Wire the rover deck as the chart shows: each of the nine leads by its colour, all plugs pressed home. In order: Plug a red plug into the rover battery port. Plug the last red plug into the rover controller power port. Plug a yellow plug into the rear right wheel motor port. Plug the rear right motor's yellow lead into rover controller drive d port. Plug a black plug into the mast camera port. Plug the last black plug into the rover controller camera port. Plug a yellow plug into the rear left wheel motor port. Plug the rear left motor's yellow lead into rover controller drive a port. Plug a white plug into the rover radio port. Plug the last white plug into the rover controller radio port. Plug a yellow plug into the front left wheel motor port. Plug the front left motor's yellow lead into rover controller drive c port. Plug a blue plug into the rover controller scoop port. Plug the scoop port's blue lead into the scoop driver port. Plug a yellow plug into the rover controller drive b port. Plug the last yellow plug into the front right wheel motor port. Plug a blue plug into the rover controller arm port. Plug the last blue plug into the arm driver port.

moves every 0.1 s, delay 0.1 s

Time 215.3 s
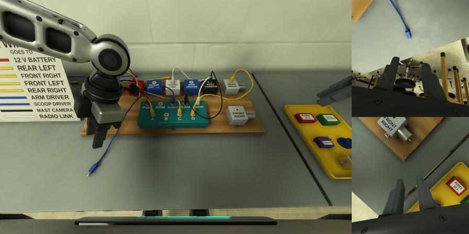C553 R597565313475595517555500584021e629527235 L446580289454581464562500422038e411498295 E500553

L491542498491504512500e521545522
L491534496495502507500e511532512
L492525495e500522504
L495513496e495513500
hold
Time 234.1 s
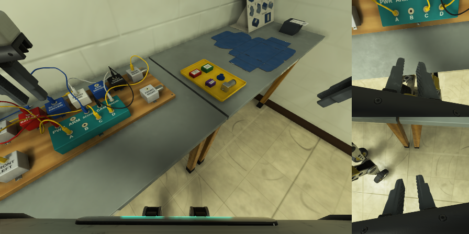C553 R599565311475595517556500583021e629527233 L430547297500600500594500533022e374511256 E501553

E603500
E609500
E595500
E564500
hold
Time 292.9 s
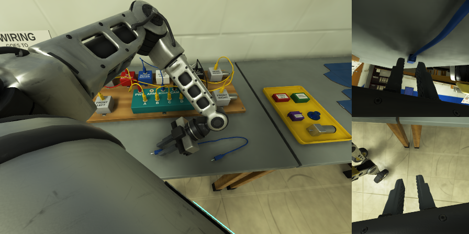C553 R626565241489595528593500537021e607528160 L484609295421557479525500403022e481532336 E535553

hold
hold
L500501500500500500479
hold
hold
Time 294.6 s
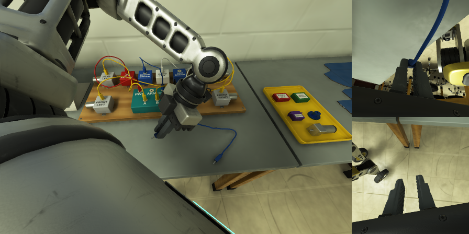C553 R626565241489595528593500537021e607528160 L487578296451584479540500408011e454507338 E535553

L501454513508493485500
L497460523508493485500
L494469534509493485500
L491482544509493485500
L489493550510493485500
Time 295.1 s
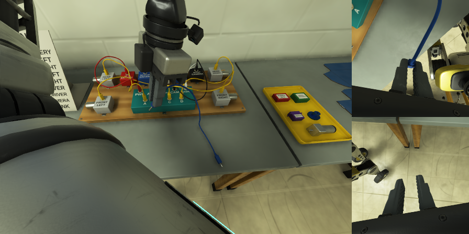C553 R626565241489595528593500537021e607528160 L487556306481597488551500414011e427502330 E535553

L487498553511493485500
L486500554511493486500
L486503555512493486500
L486509554512493487500
L487519550513493487500
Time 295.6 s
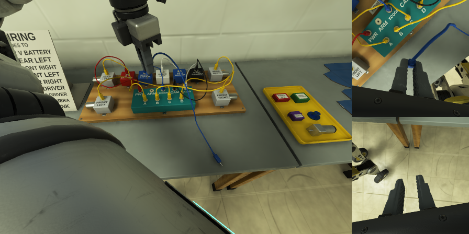C553 R626565241489595528593500537021e607528160 L480555334509599506562499422011e406517321 E535553

L488530544513493487500
L491539535513493487500
L493545527514493487500e480527470
L494546521514493488500e483525471
L496544515512494489500e487518475
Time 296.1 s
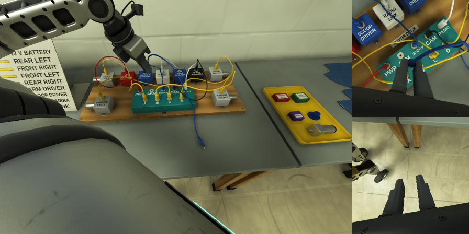C553 R626565241489595528593500537021e607528160 L474571356530590531572500431011e393532308 E535553

L497537508507497493500
L499529502503499498500
L500517500
hold
hold
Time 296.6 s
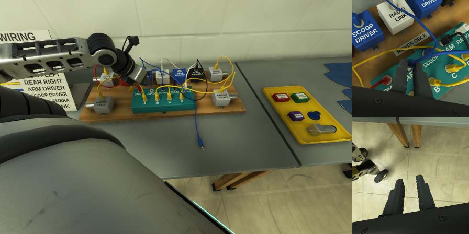C553 R626565241489595528593500537021e607528160 L473588360537582544576500435011e390536301 E535553

hold
L500505500
L499510500e499494501
L499510500e500493502
L500507500e500495502
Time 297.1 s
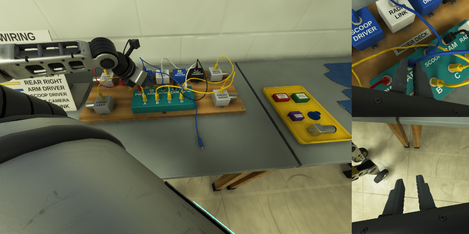C553 R626565241489595528593500537021e607528160 L473591360537582543576500435011e390535302 E535553

L500507500
L500508500
hold
hold
L500503500499500500500
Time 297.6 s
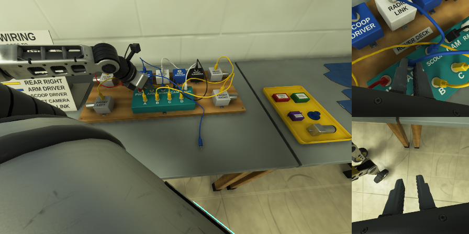C553 R626565241489595528593500537021e607528160 L473593360537582544576500435011e390534302 E535553

hold
L500502500
L500506500
L500509500
L500513500
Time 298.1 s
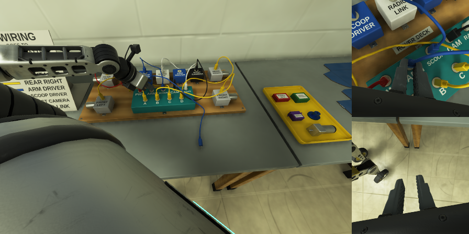C553 R626565241489595528593500537021e607528160 L473594360537582544576500435011e390534303 E535553

L500515500
L500513500
L500511500
hold
hold
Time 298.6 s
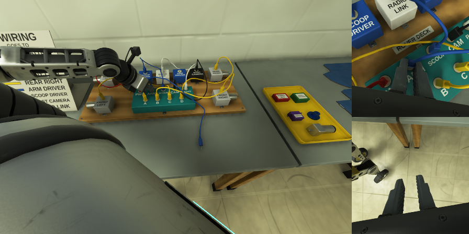C553 R626565241489595529593500537021e607528160 L473595360538581545576500435011e391533303 E535553

L500505500
L500500500
L500498499
hold
hold
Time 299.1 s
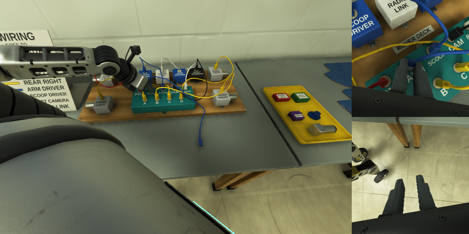C553 R626565241489595528593500537021e607528159 L473595360537582543576500435011e390533303 E535553

hold
L500498499500500500511
hold
hold
hold
L499498499
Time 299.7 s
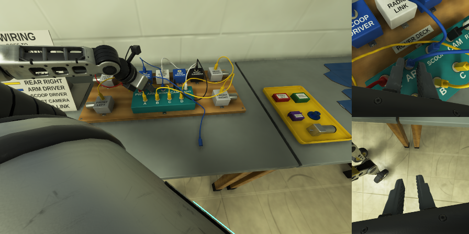C553 R626565241489595528593500537021e607528160 L473595360537582543576500435022e390533303 E535553

L493486492
L487472485
L482462480
L481457478
L481455477497498502500
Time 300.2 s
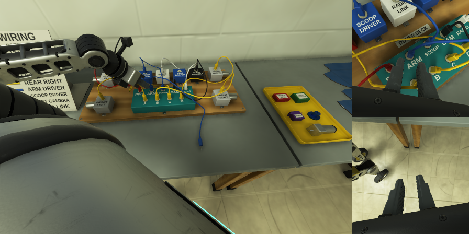C553 R626565241489595528593500537021e607528160 L468584354537582543576500435022e386536293 E535553

L484455478494496505500
L492456482490494507500
L502457485487493509500
L516464486486492510500
L529473487485491510500
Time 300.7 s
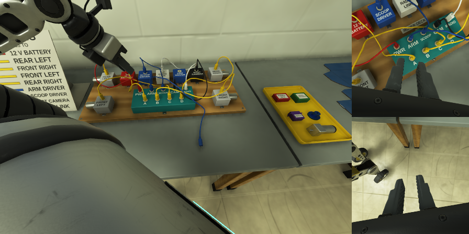C553 R626565241489595528593500537021e607528160 L462560343526590535581499441022e387534295 E535553

L539483487485491510500
L543492485485491509500
L544497484484491508500e553473545
L545500483484491507500e553475536
L546500483485491507500
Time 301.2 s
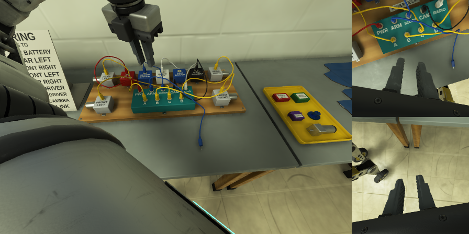C553 R626565241489595528593500537021e607528160 L482552335505599510590500456022e410519325 E535553

L547502482484492506500
L546510482484492505500
L543519483484491505500
L534531486483491504500
L525542488483492503500
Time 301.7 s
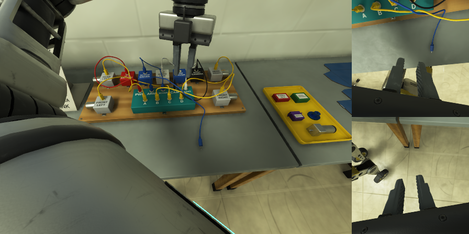C553 R626565241489595528593500537021e607528160 L506556326493598481596501471022e439514338 E535553

L518548491483491503500e517524506
L515549492484491502500e514526504
L514548493484491501500e512528503
L514548492483491501500e513532501
L515545492484492501500e516530500
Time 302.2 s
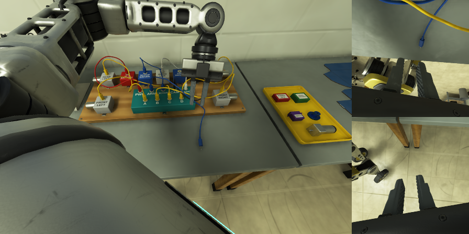C553 R626565241489595528593500537021e607528160 L517580320493586450599500487022e449527341 E535553

L514542492486493501500
L509533491492496500500
L503524490
L500513493
hold
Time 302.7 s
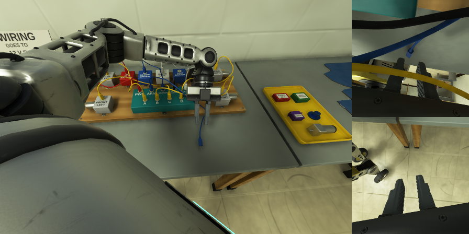C553 R626565241489595528593500537021e607528160 L522600315498574433600500497022e455540340 E535553

L500500501500499500500
hold
L500500500500500500500
L500501498
L499506487500503500500
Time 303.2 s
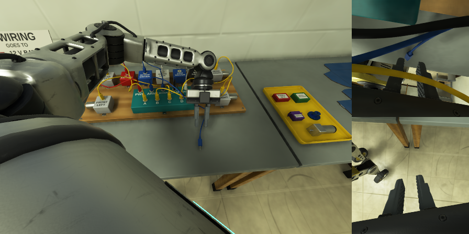C553 R626565241489595528593500537021e607528160 L522601315498574433600500498022e455541340 E535553

L498511476500506500500
L498514473500506500500
L499515478500504500500
L500513486
L499510492
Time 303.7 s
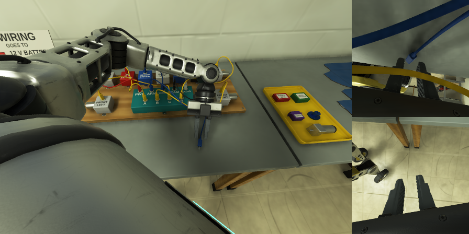C553 R626565241489595528593500537021e607528160 L522607305493574433599500490022e457544339 E535553

L499506497
hold
hold
L500500500500500500478
hold
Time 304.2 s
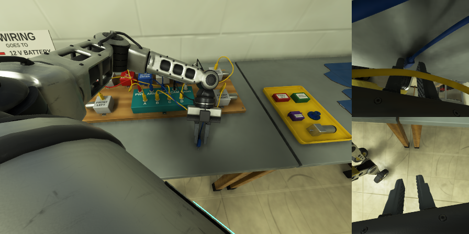C553 R626565241489595528593500537021e607528160 L521610303493574433599500490022e457546339 E535553

hold
hold
L500501500
L500505500
L500509500
L500509500
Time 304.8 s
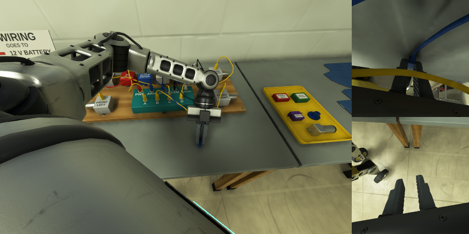C553 R626565241489595528593500537021e607528160 L522610303493574433599500490011e457546339 E535553

L500509500
hold
hold
L502494504504498500500e499491502
L505478510507496500500e494480504
L509461514511494499500e492472505
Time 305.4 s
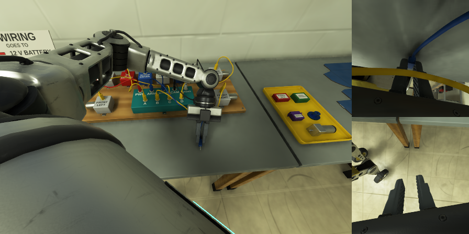C553 R626565241489595528593500537021e607528159 L522608304494576436600500491011e457545339 E535553

L509455515514491499500e491466505
L508453517515490500500
L507453518515490501500
L506453518515491501500
L505454518516491502500
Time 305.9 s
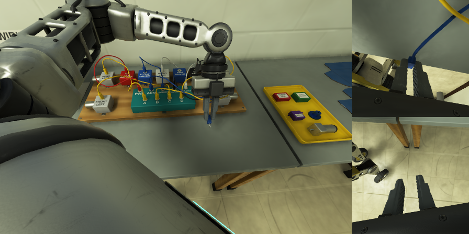C553 R626564241489595528593500537021e607528160 L526583313504591458600500508011e453527341 E535553

L504454519516490503500
L502454521515490503500
L499458528515491503500e501470495
L496464536515491504500e502472494
L494476545515490505500
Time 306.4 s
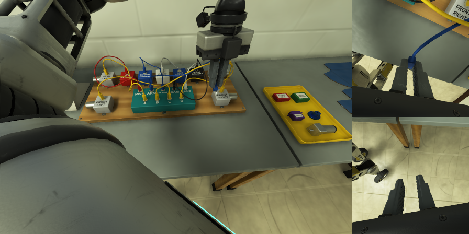C553 R626565241489595528593500537021e607528160 L527560326504599486597500526011e453512339 E535553

L492487551515490505500
L490494555515491506500
L489498555515491506500
L488500555515490507500
L487499554515490507500e508496499
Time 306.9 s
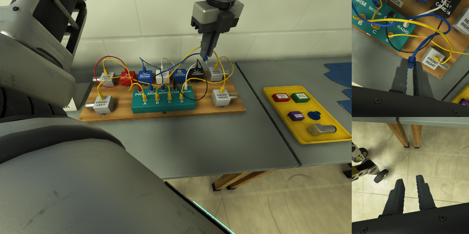C553 R626565241489595528593500537021e607528160 L522554354494599513590500543011e454505337 E535553

L486499553514491508500e510495498
L485500552514491508500e512497499
L485505550514491509500
L484513547513491509500
L485523540513491510500
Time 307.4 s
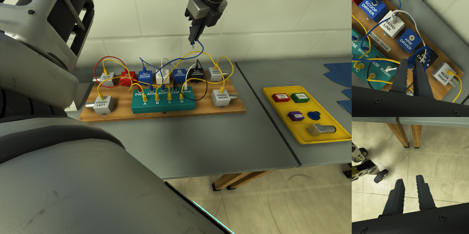C553 R626565241489595528593500537021e607528160 L515555381475590534581500559011e460504337 E535553

L486533533513491510500
L487540523512491510500
L487544514512491511500e521521501
L489545507511492511500
L492541504509493509500
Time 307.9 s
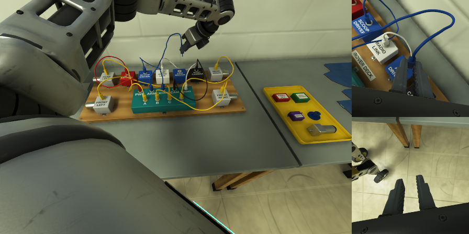C553 R626565241489595528593500537021e607527159 L507574395451574547569500572011e470514338 E535553

L495534501505495505500
L498526500
L499514499
L500505499
hold
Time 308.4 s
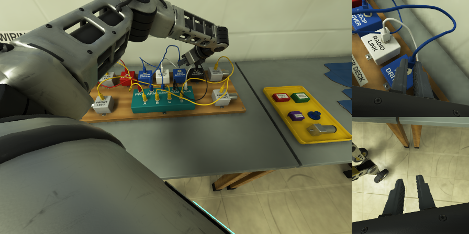C553 R626565241489595528593500537021e607528160 L505587395444567548565499576011e476524338 E535553

hold
hold
L501505500
L501509500500499501500
L501509500
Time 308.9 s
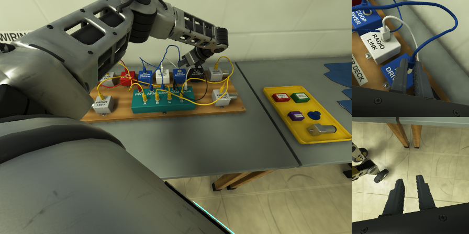C553 R626565241489595528593500537021e607528160 L505589395444568548565500576011e477524338 E535553

L501507500500500500500
L500507500
L500508500
hold
hold
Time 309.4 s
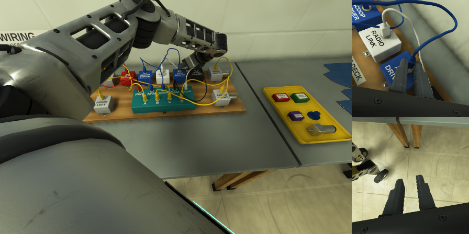C553 R626565241489595528593500537021e607528160 L505592396443567548564500577011e478527338 E535553

hold
L501504500
L501507500
L501511500
L500512501
